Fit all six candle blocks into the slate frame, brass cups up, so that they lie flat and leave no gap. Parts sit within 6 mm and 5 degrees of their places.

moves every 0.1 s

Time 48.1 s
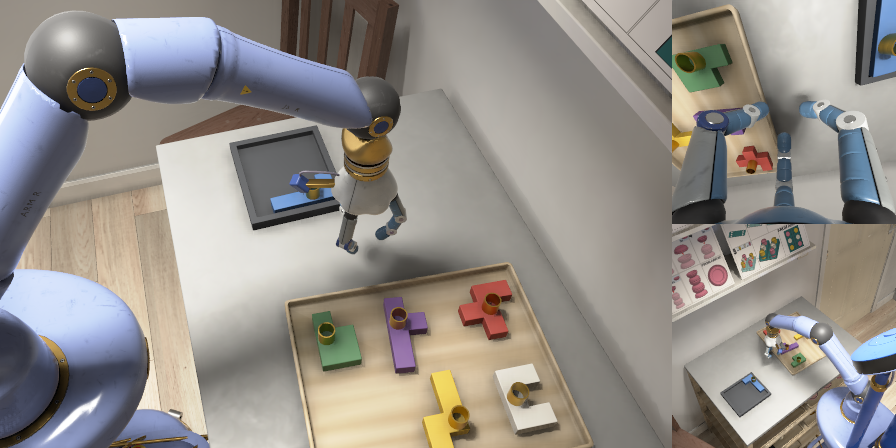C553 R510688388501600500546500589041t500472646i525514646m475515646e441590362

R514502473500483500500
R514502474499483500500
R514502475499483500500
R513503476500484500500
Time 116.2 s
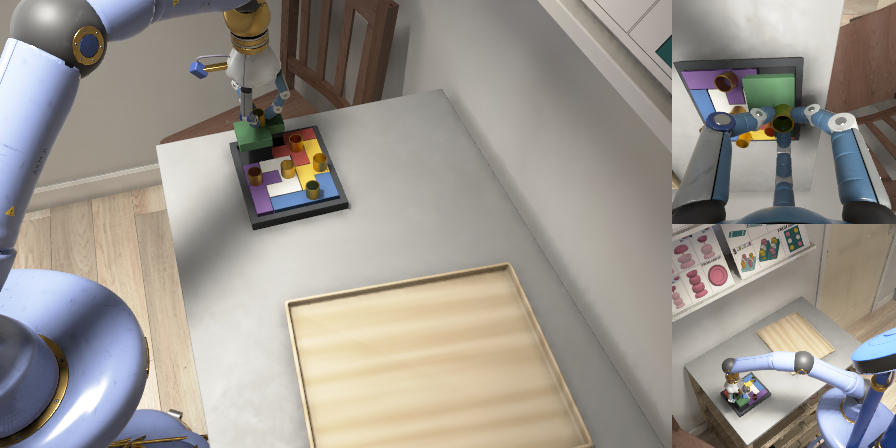C553 R465690457500600499527501596019t500481644i515508644m486508644e424603392

R499516503
R499513500
R500510500
R500507500
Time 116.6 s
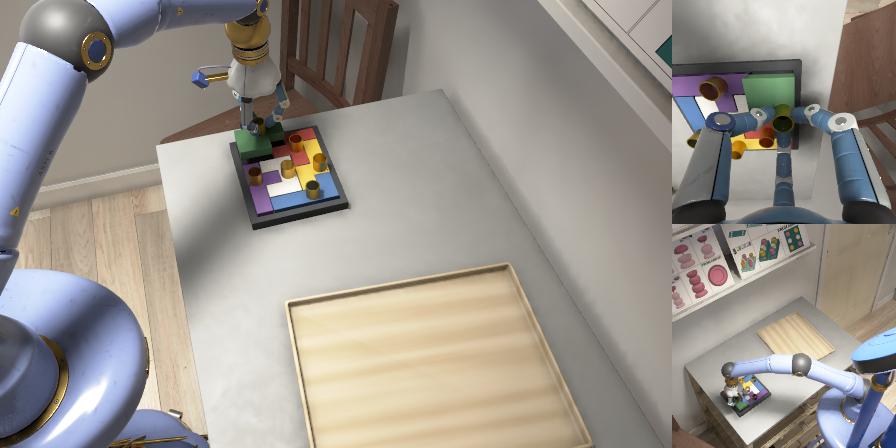C553 R464696458500600499527501596019t500481644i515508644m486508644e424606393

R501504499
hold
R500500500
hold
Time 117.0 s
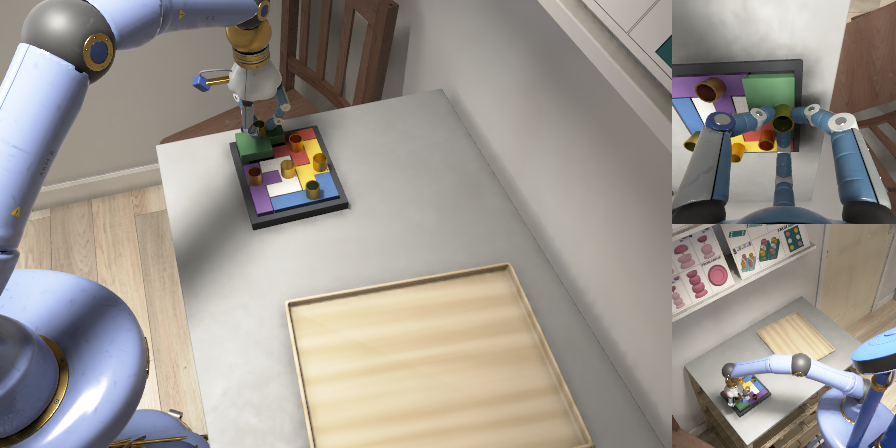C553 R464698458500600499527501596019t500481644i515508644m486508644e424606394

hold
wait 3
R501501500499500499500
R501502500
R500502500
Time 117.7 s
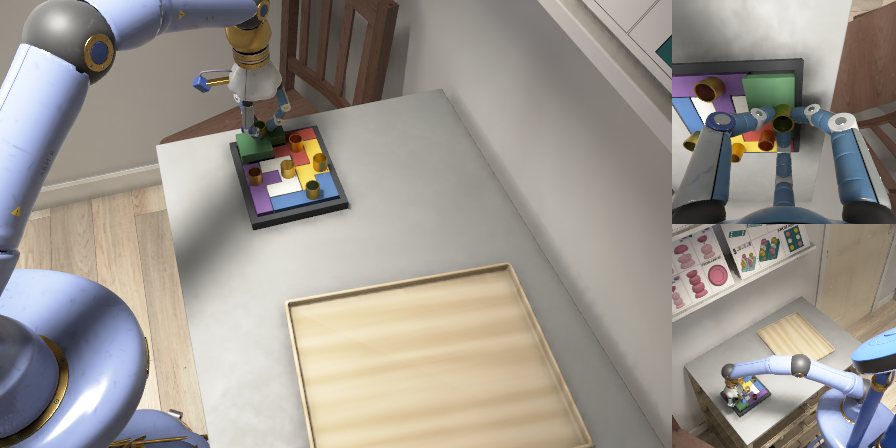C553 R465698458501600498527501596019t500481644i515508644m486508644e424607394

R500502500
R500503500
R500504500
R500504499
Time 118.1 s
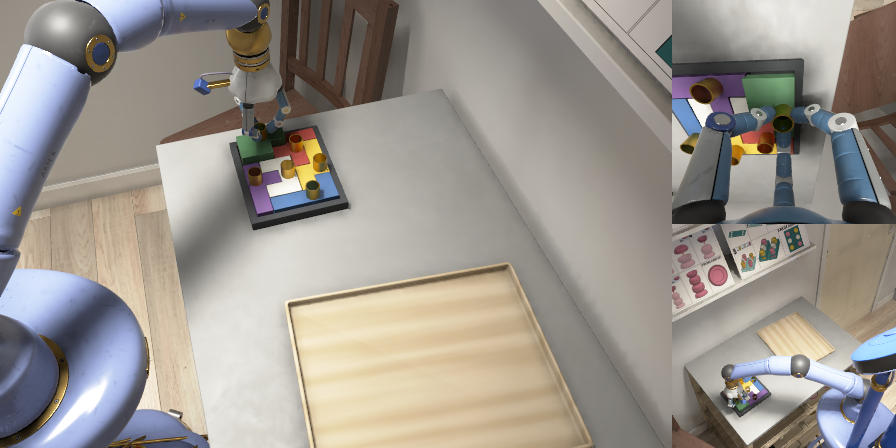C553 R465700458501600498527501596019t500481644i515508644m486508644e424607395

R500503499
R500503500
R500504500
R500504500
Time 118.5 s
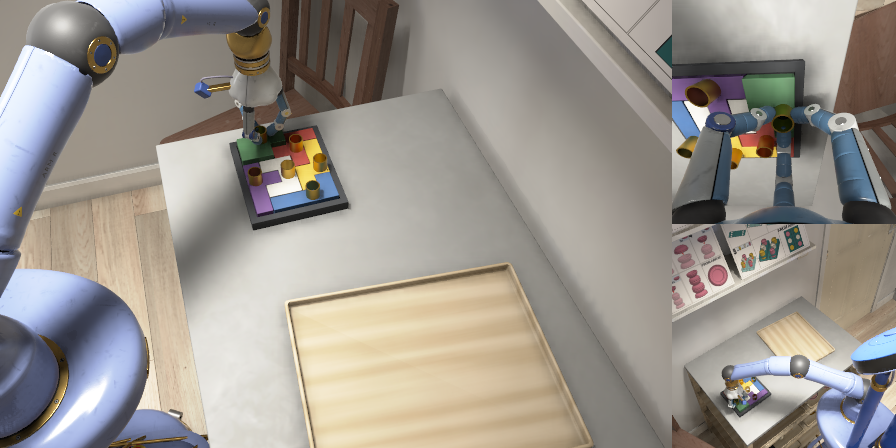C553 R465702458501600498527501596019t500481644i515508644m486508644e425608395

R500504500
R500503500
R500503499
R500503499
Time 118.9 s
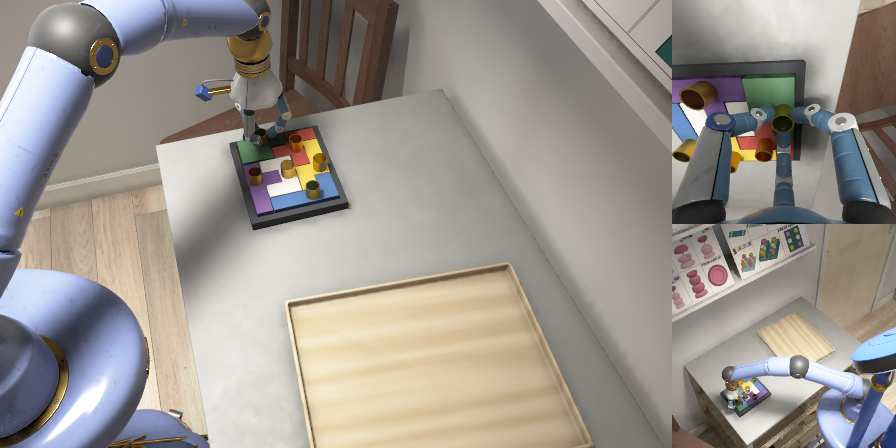C553 R465703458501600498527501596019t500481644i515508644m486508644e425609395

R500502500
hold
hold
R499500499
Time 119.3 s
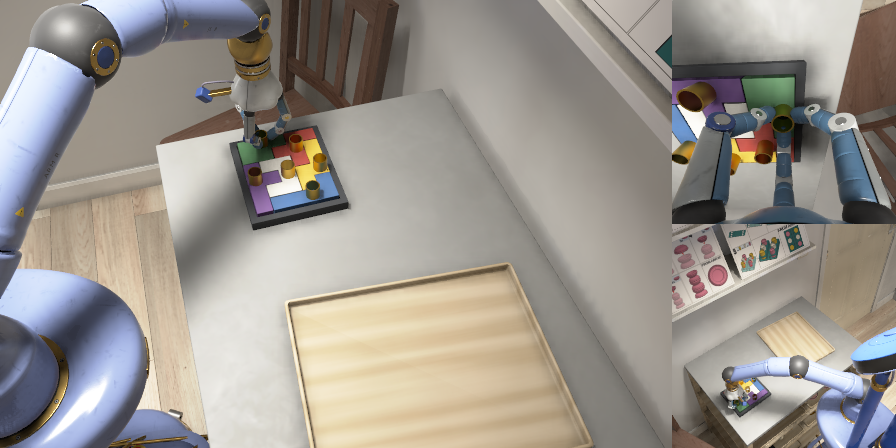C553 R465704458501600498527501596019t500481644i515508644m486508644e425609395

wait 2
R500500500
Rt500508496i491494495m510495494
Rt500503499i497498499m504498499
Rt500499500i501500500m499500500
Rt500499500i501501500m499501500
Rt500498500i501501500m498501500
Rt500498500i502501500m498501500
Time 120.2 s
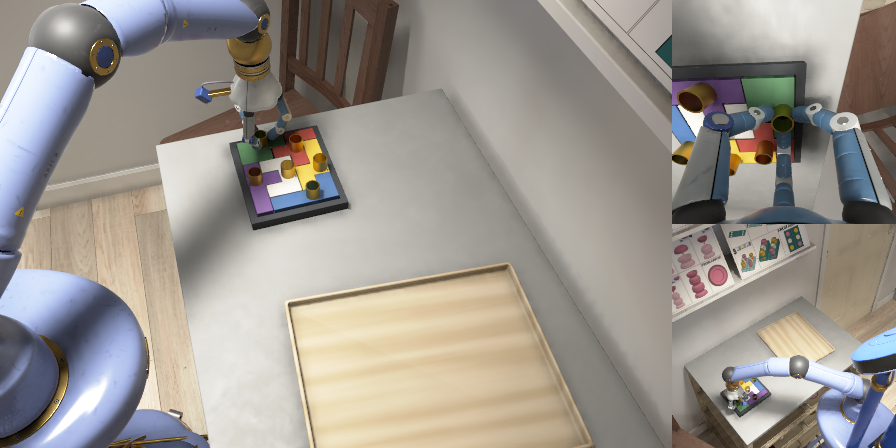C553 R465704458501600498527501596023t500478645i516510644m484509644e425609395

Rt500496500i503502500m497502500
Rt500497500i503502500m497502500
Rt500497500i505503501m495503501
Rt500497501i505503502m494503502
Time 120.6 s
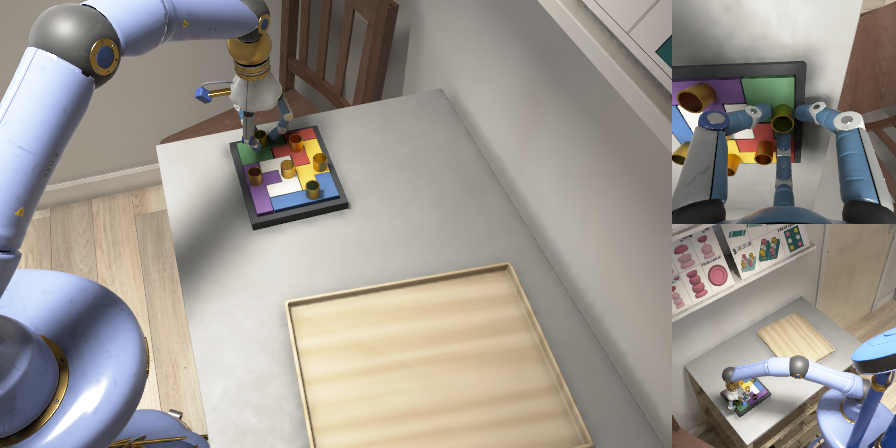C553 R465704458501600498527501596032t500474645i520512644m480511645e425609395

Rt500497501i505503502m495503502
hold
Rt500498501i502501501
hold
Rm499501500
hold
R500497500
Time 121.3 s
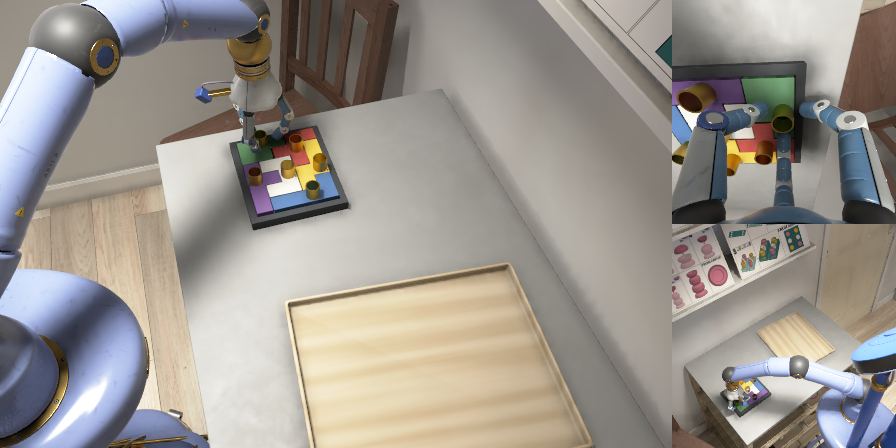C553 R465704458501600498527501596041t500471647i525514646m475514646e425609395

R500494500
R500489500
R501485499
R500480499
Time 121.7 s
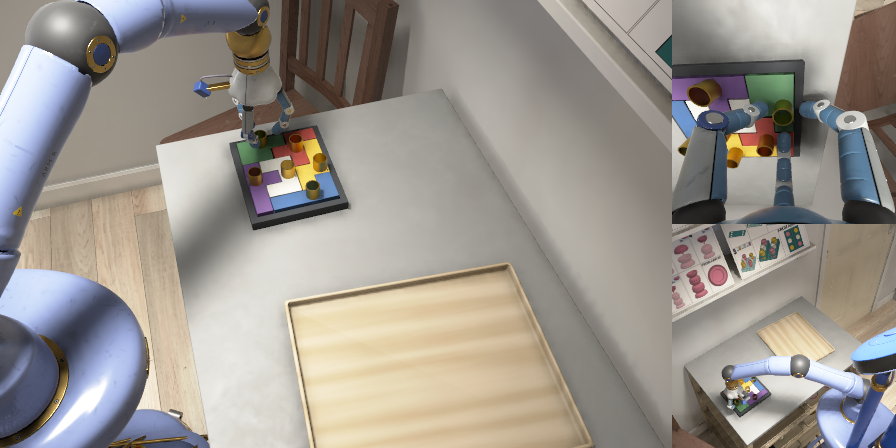C553 R465700458501600498527501596041t500471647i525514646m475514646e424607394

R499476498
R497473495
R496472491t500499500i502501500m499501500
R494472485
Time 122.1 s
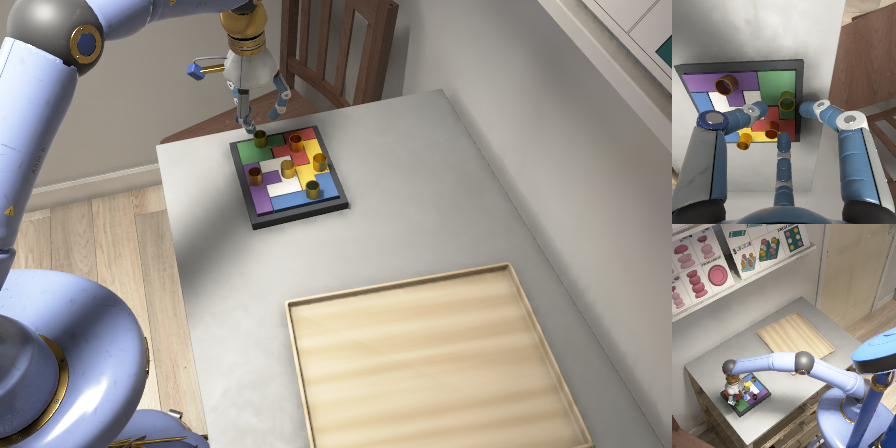C553 R464689456502600498527501596042t500471647i525515646m475515646e423601391

R491473481t500497500i503501500m497501500e488474483
R489475476500500501500i502501500e486473480
R488478473t500497500i502501500m497501500
R488482470t500497500i502501500m498502500
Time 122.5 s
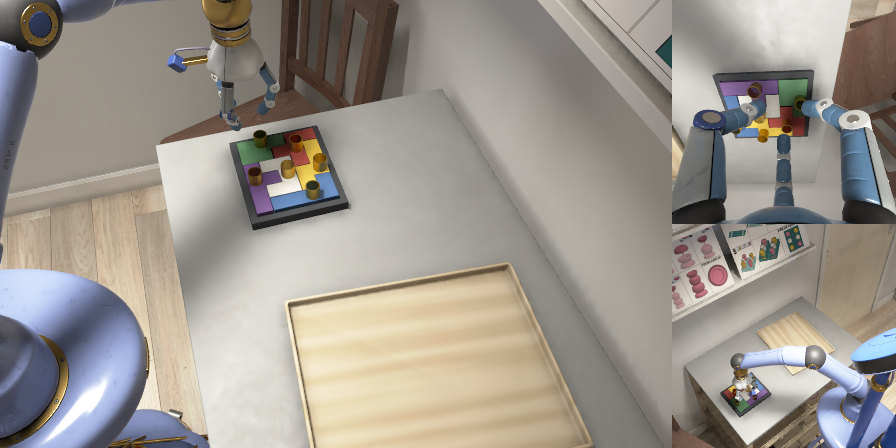C553 R459678446501600499527500596048t500468647i528516647m472516646e417589382

R487485469i502502500m498502500
R486486468500500500500t500497500i503502500m497502500
R486488468
R487490470t500497500i503502500m497501500
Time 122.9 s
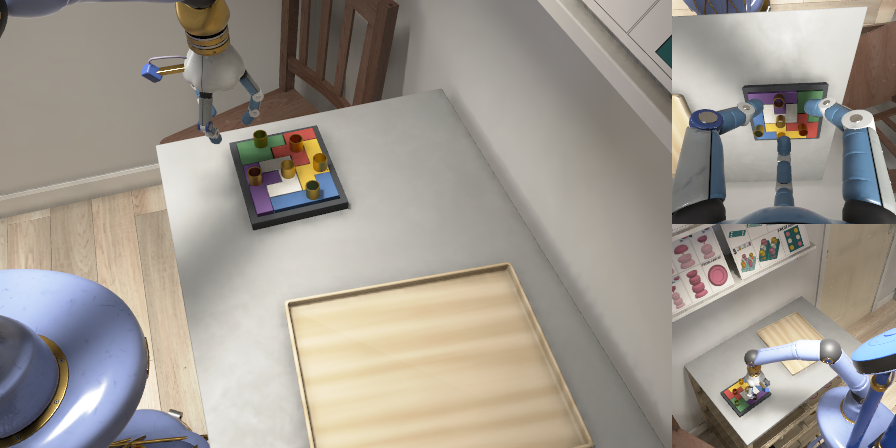C553 R453672433501600500527499596055t500464647i530518647m469518647e411578370

R487492472m498501500
R489493474t500497500i503502500m497502500
R490494477
R492496481t500496500i503502500m497502500
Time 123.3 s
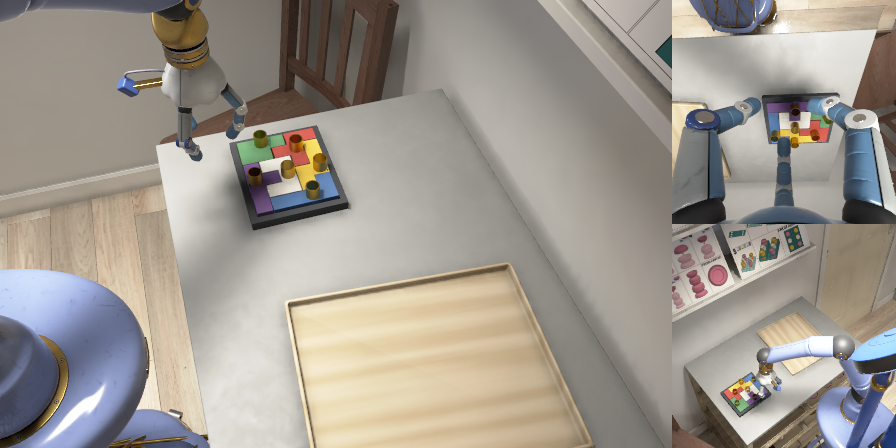C553 R448669421501600500527500596061t500461647i533520647m467519647e407572360

R494497485t500498500i502501500
R495498489t500496500i503502500m497502500
R497499493
R499499497t500498500i502501500m498501500
